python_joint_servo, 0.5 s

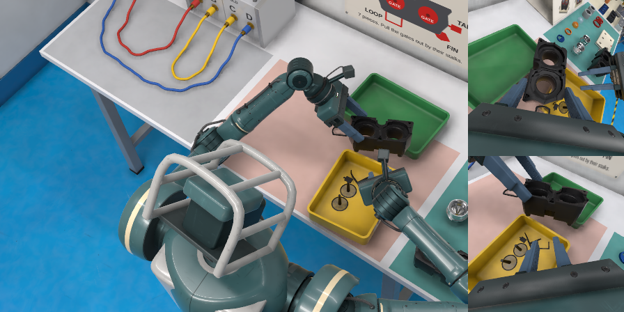R joints 75 61 -71 134 -123 61 29, 454 -131 98, 62 41 -67, 68 -71 19, 28. L joints 62 10 -35 84 71 -90 169, 540 -32 128, 12 -69 -71, -91 -37 20, 73. Torso joints 256. Base. Camera -365 -492 1594, 39 39 -83, 54 -83 -14
right.servo_j([1.301, 1.066, -1.246, 2.334, -2.145, 1.073, 0.499])
right.gripper.move(0.028)
left.servo_j([1.078, 0.168, -0.608, 1.464, 1.238, -1.571, 2.950])
left.gripper.move(0.073)
torso.move(0.256)
base.move(0.000, 0.000, 0.000)

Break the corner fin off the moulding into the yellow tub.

right.servo_j([1.333, 1.208, -1.223, 2.338, -1.971, 0.890, 0.016])
right.gripper.move(0.016)
left.servo_j([1.107, 0.137, -0.546, 1.291, 1.413, -1.686, 2.904])
left.gripper.move(0.064)
